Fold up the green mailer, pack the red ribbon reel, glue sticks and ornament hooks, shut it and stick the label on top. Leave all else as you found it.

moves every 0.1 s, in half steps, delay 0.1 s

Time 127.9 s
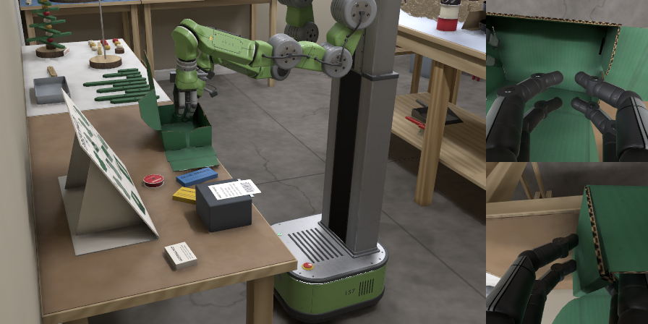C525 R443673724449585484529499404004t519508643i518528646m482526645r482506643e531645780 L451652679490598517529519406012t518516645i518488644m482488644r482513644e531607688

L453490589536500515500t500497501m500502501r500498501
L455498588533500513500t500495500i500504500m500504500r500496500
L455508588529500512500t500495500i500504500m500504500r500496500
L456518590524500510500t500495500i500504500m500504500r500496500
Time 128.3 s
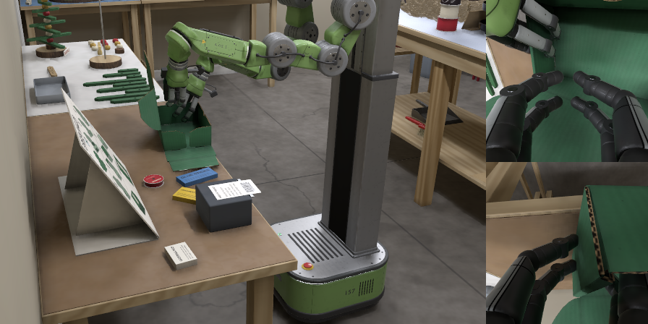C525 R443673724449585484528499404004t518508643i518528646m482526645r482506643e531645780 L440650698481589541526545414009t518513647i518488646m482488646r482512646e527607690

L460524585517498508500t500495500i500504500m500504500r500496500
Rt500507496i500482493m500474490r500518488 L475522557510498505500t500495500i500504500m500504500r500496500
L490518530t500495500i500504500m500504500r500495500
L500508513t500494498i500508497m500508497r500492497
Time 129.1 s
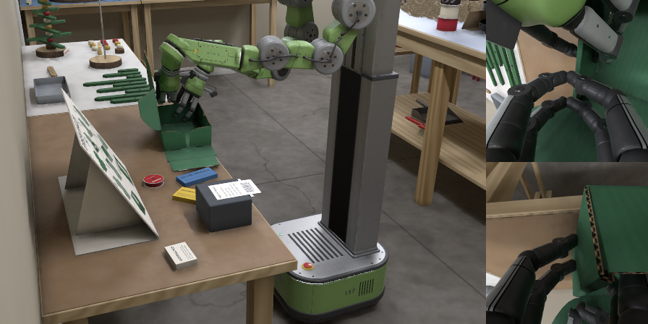C525 R443673724449585484528499404004t518508643i518527645m482526645r482506643e531645780 L431656717477582553524557421000t518504646i518495646m482495646r482505646e523610695

L504508501500506500500
L509518502500508500500r500460469
Rt500506497r500518489 L506520500500506500500
L504520499
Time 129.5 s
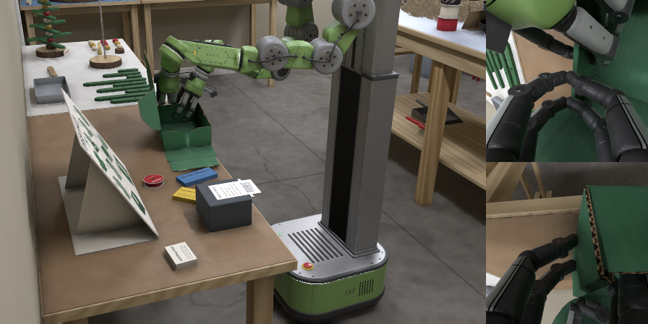C525 R442673724449585484528499404004t518508643i518527645m482526645r482506643e531645780 L432658717478582553521557421000t518504646i518495646m482496645r482505645e523611694

L502524499t500472481
Rt500507496 L502528499
Rt500509494i500481492m500473488r500521486 L502526501
Rt500512492i500476490m500469485r500525482
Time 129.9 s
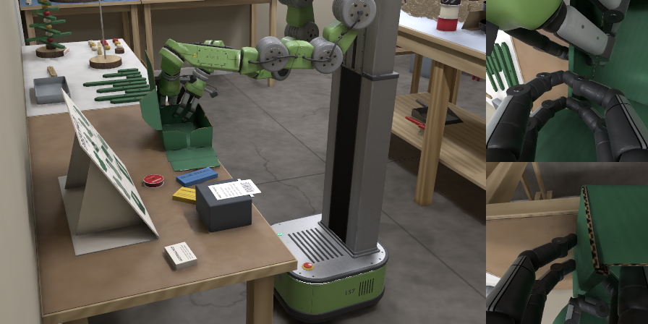C525 R443673724449585485528500404004t519506644i518527645m482525645r482505644e531645780 L432659717479581554520558421000t519500644i518492647m482495646r482504645e522611694

Rt500515490i500472487m500465482r500528478
Rt500516490i500470487m500463481r500529477
Rt500513492i500475489m500466483r500526481
Rt500508496i500483494m500473489r500519488 L502524501t499475483
Rt500506497i500489496m500478491r500515491
Rt500504498i500496499m500484494r500509495
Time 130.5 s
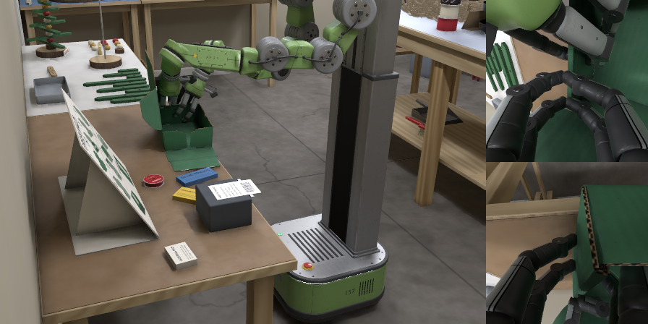C525 R443673724449585485528500404004t519507644i518526645m482525645r482506644e531645780 L432659716479581554520558421000t519500644i518492647m482495646r482504645e522611694

Rt500501499i500504501m500492497r500505498
Ri500503501m500491497
Rt500502499i500501500r500507497
Rt500504498i500502501m500488496r500509495
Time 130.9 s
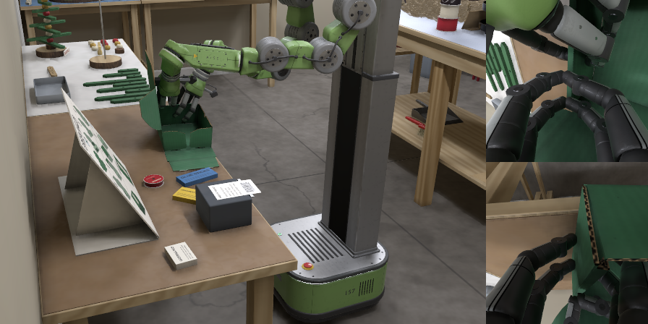C525 R443673724449585485528500404008t519505644i518529646m482526645r482504645e530645780 L432660716479581554520558421000t519500644i518492647m482495646r482503645e522611694

Rt500503498i500503501
Rm500489496r500508495
Ri500502500
Rt500502499i500502500m500490496r500507496
R498496501
Rm500490497
hold
R500496500
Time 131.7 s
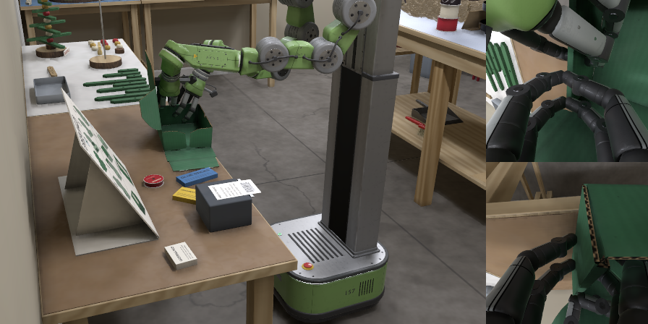C525 R443673724449585485529500404012t519505644i518533646m482526645r482505645e530645780 L432660716479581554520558421000t519500644i518492647m482495646r482504645e522611694

hold
Rt500509494i500488498m500479492r500517489 L501516504
Rt500518487i500471491m500465483r500529477 L501504504
Rt500520485i500469489m500462480r500532473 L501490504
Rt499518487i500473490m500462480 L501476502
Rt499517488 L508466493t500473481
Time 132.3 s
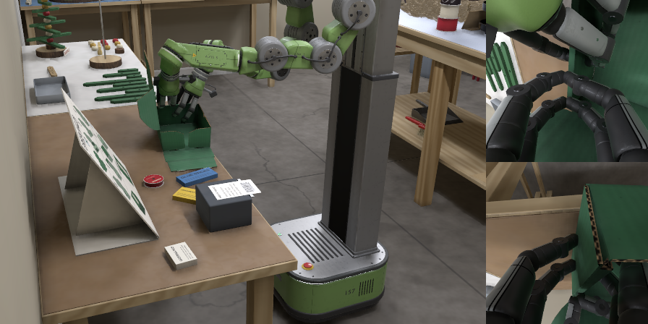C525 R442673724449585485529500404003t519508642i518527645m482525644r482506644e530645780 L432659716480582554521557421000t519502645i518493647m482495646r482504645e522611694

Rt500511493i500482495m500469486r500524482 L516460477496500501500
Rt500508495i500487497m500474489r500520486 L524464460492500500500
L532470445489500497500
Rt500508495 L529482450488500495500
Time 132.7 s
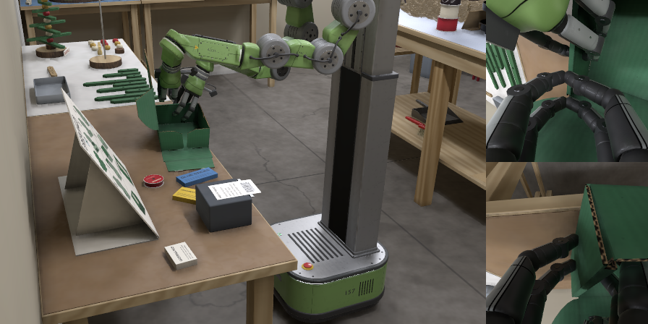C525 R442672724449585484528499404004t519508643i518528645m482525644r482506644e531645780 L434651712479583551520555419000t519502645i518493647m482495646r482504645e524608693

L514492475
hold
hold
Rt500508496i500486496
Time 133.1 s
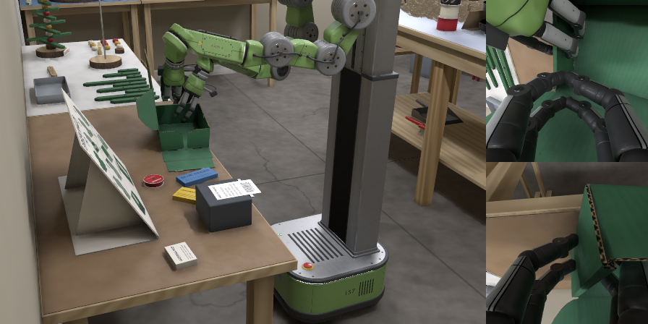C525 R442673724449585484528499404004t519508643i518528646m482525644r482506644e531645780 L437649705480586547522550416000t519502645i518493647m482495646r482504645e526607691

L504498501
hold
R504500501
hold
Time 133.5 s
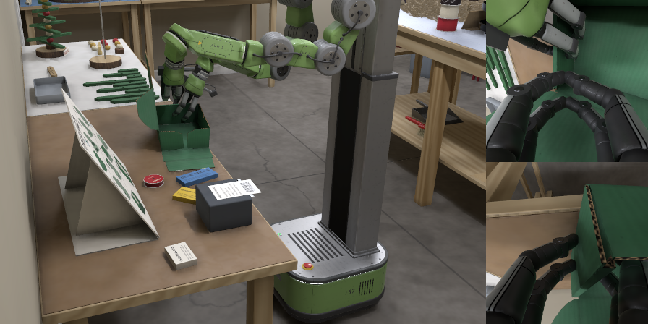C525 R442673724449585484528499404004t519508643i518528646m482525644r482506644e531645780 L438649705481586547522550416000t519502645i518493647m482495646r482504645e526606691

Rt499507495
R502498501r500520486
hold
Rt500510494i500481493m500470486r500524482 L505498496498500501500
Rt500513492i500476491m500466484r500528479 L524492474491504498500
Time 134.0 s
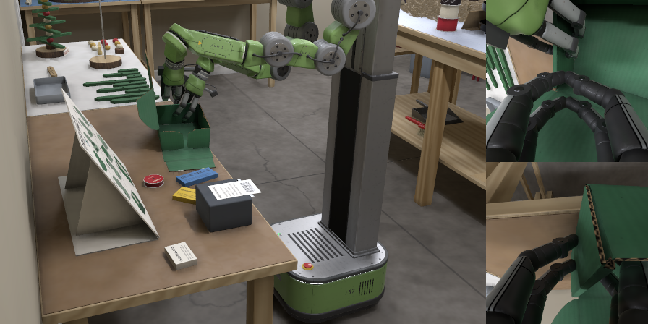C525 R443673724449585484528499404004t518507643i518528645m482525644r482505644e531645780 L438649705481586546521550416000t519502645i518493647m482495646r482504645e526606691

R502498501t500510495i500481494m500470487r500524483 L549486454484504494500t500473481i500542468m500540469r500461470
R502496506500498500500t500508495i500483494m500471487r500523484 L579484456475486486500t500482488i500532478m500530480r500471480
R501496512500494500500t500506496i500486495m500474489r500520486e498498501 L602488464472462477500t500494496i500516492m500513493r500488493e568514520
R501496516501492502500e503504510 L595494455492440467500t500510501i500495500m500493501r500508501e554502501
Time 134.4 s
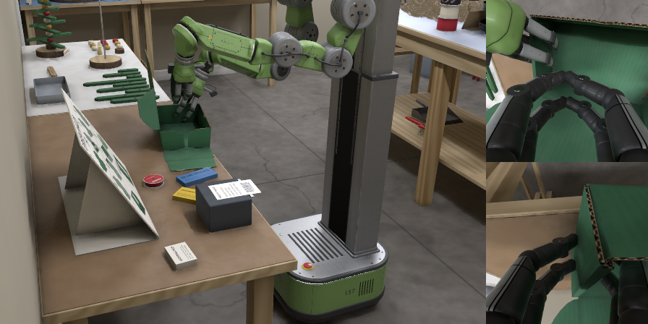C525 R442673725450585484529500404004t519507643i518527645m482525644r482505644e531645780 L450647696484593533530536412000t519503646i518494646m482495646r482505646e532606691

R499498517499492502500e503504510 L574502439520422461500t500505501i500497501m500496501r500504501e531488472
R496500516500492500500i500486496e501502510 L558508429536414460500t500508501i500492501m500492501r500508501e518494453
R496500516500492500500t500507497e501502510 L553512424543412460500t500503501i500496501m500496501r500504501e518504449
R497498518500492500500r500520487e503504510 L553512424543412462500t500508500i500492500m500492500r500508500e523510450
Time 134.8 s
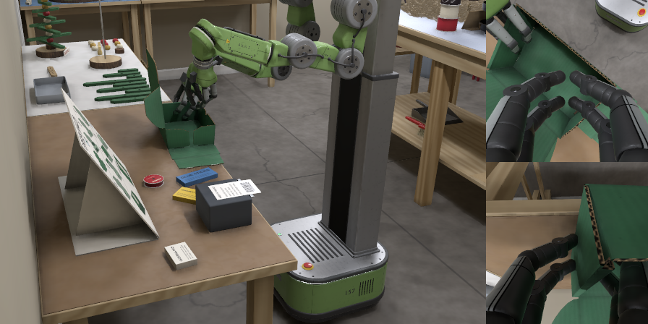C525 R442672729450585481535499406004t519507643i518527645m482525644r482505644e532645782 L465648682489591539582531451007t519512647i518489647m482489647r482511647e542607687

R499496519500494500500t500510495i500481494m500470487r500524483e500502508 L554510430543414462500t500502500i500498500m500498500r500502500e530512454
R501496516500494500500t500512492i500476491m500466484r500528479e500502508 L553510432544414464500t500506500i500494500m500493500r500506500e534512459
R500498515500494500500t500515490i500472489m500462481r500531475e500502506 L548510436540420465500t500510500i500490500m500490500r500510500e534516465
Re499500502 L530506460523450479500t500515500i500485500m500485500r500515500e519516480
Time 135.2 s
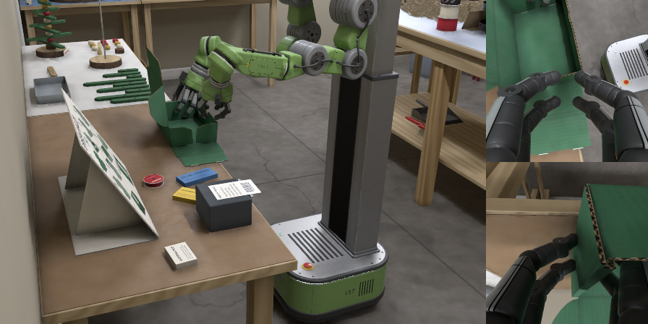C525 R442672732452585478540499408004t519508643i518527645m482525644r482506644e533646784 L476650666480579558597509520018t519518647i518483647m482483647r482517647e549610677

R499500504 Lt500517500i500482500m500482500r500518500
Ri500472488 L501498502499498498500t500515500i500483500m500483500r500517500
Rt499514491 Lr500511500
hold
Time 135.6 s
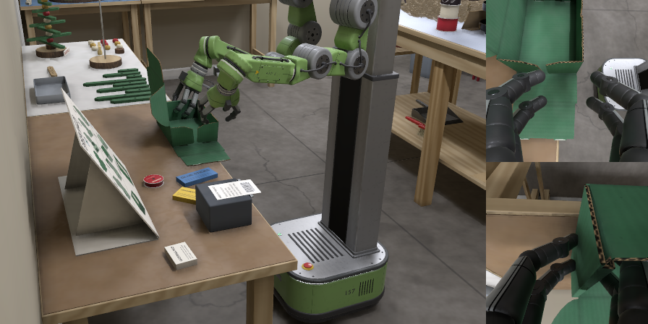C525 R441673733452585478541500409003t519508643i518527645m482525644r482506644e533646785 L478651662477576560594501535058t519537647i518464647m482463647r482536647e552611675

Rt500510493i500478492m500471487r500524483 L504500501501500502500m500498500
Rt500504498i500492498m500489497r500509495 L516510497503494503500
Rt500499500i500501500m500500501r500499500 L529518493506488505500
R504498499t500499500i500501500m500501500 L533522492507486504500
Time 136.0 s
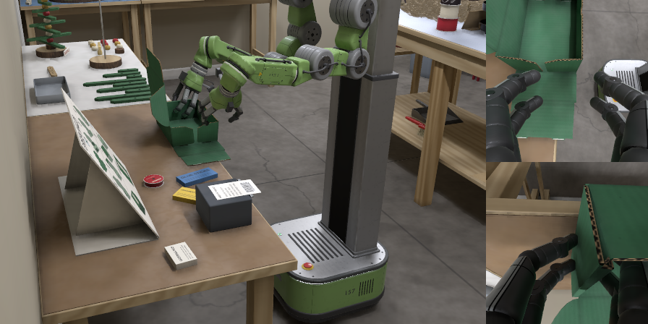C525 R441673733452585478541500409005t519507644i518528645m482525644r482505644e533646785 L480652662474575561593501538064t519540647i518460647m482460647r482540647e554613675

R505498496t500500499i500499500m500499500 L535522492507484504500t500499500i500501500m500501500
R506498492i500500499m500499499 L533524492508484506500
R505498488t500499500i500501500m500501500r500499500 L533522492508486506500
R505496488t500486501i500508500m500508500r500487500 L533522492507486504500
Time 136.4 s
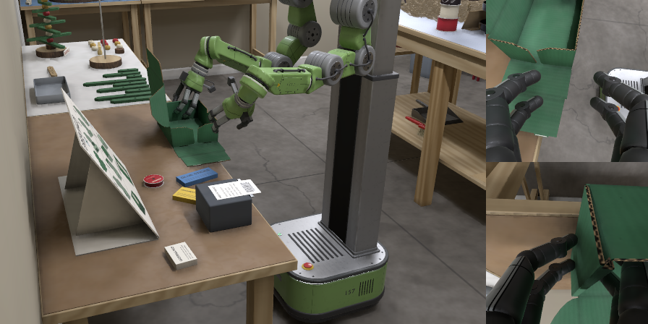C525 R442672731452585478541500409008t519506643i518530645m482527645r482503645e533646784 L487657660464570561587503549063t519539647i518460647m482461647r482540647e562618678

R505488490t500485502i500504501m500505501r500486501 L531524493507484504500t500499500i500501500m500501500r500499500
R504470493501506502500t500480502i500507501m500508501r500481501 L531524493507484504500
R503454495501512502500i500505501r500487502 L533522492507486504500
R501444496498510499500t500489501i500506501m500507501r500489501 L533520492508486506500
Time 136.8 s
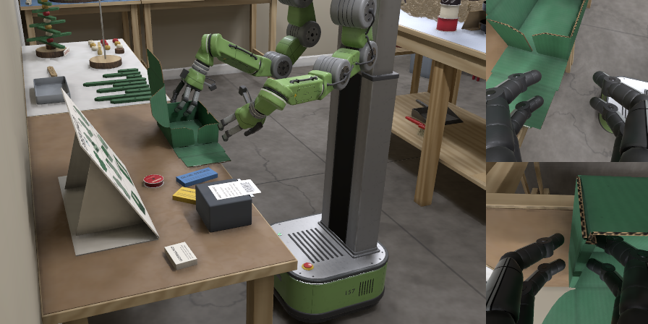C525 R443668729451585480538500407034t519487646i518536646m482534646r482487646e532645783 L494663657454565560581502559061t519539647i518461647m482461647r482539647e569622681

R500440494493504492500t500491501i500507501m500507501r500490501 L531522493508484506500r500499500
R500444465505500474500t500489500i500509500m500510500r500488500 L531524493506486505500e524536518
R503454432518500455500t500492500i500506500m500506500r500492500e401412412 L529524493506486505500e522538517
R502494416526500447500t500490500i500509500m500509500r500490500e397406399 L525526493507488504500
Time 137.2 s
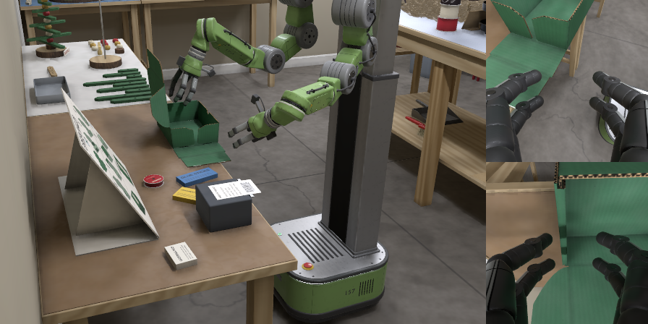C525 R443656723462591483535497406055t519474646i518545647m482543646r482474647e524637777 L501668655445560558574502568061t519538647i518461647m482461647r482539647e575627685

R503544418526498447500t500490500i500509500m500509500r500489500 L521530492507490502500
R503586447516498464500t500492500i500506500m500506500 L515534495502492501500
R503606482i500501500m500501500 L508536500501496502500
R504584501i500498500m500498500 L506536505
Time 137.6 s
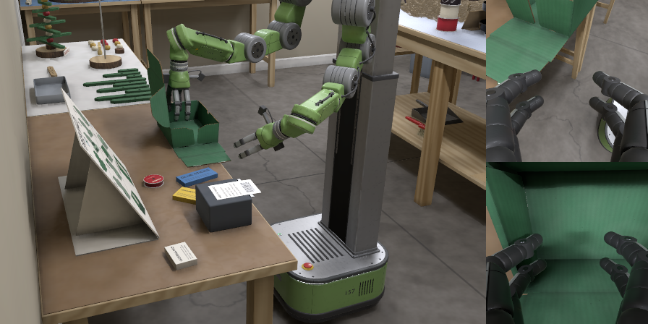C525 R444669709493600498535501406074t519463646i518553647m482552647r482463647e506622759 L504675653440557556568501573061t519538647i518461647m482461647r482538647e578631688

R504550505i500497500m500496500 L502536506
R503534503i500496500m500496500 L499538504
R501532504i500499500m500499500 L499538502
R502534506i500494500m500494500 L499538502
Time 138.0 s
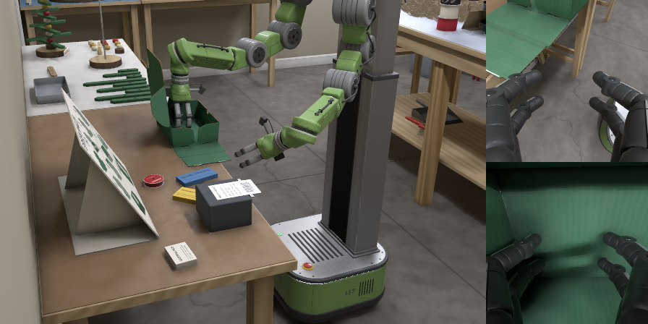C525 R444677708492600496535499406073t519462646i518551646m482548647r482462646e507627760 L505683654440556556569501573061t519538647i518461647m482461647r482538647e578635687

R502534506i500488501m500495500 L492540502
Ri500487501m500495500 L464528498
Ri500493501m500495500 L438512493
Ri500493501m500495500 L450502494
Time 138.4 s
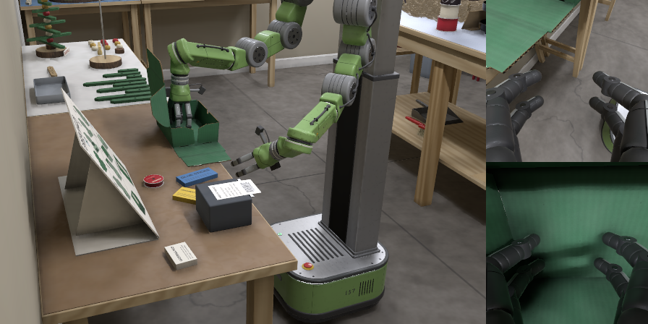C525 R444677708493600497535499406073t519461646i518550645m482543647r482462646e506627759 L500690654440556557569501573061t519538647i518461647m482461647r482538647e576637685

L479500498
hold
hold
Rm500499500
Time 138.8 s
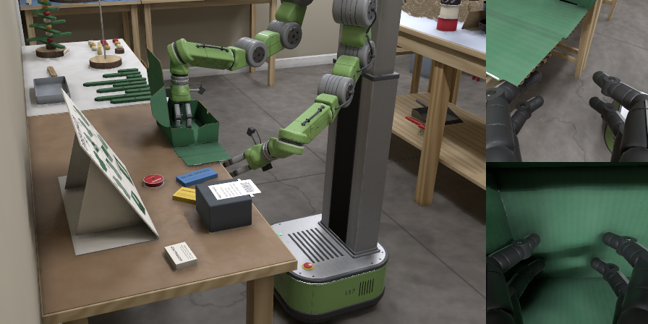C525 R444677708493600497535500406073t519461646i518550645m482539647r482462646e506626759 L496690653440557556569501573061t519538647i518461647m482461647r482538647e573637682

Ri500495502m500498500r500502500
Rt500514498i500476499m500480496r500520496 L496500501
Rt500525495i500461495m500465490r500535490 L494500500
Rt500528494i500457493m500467489r500532489
Rt500514497i500467495m500489497r500510497 L496500501
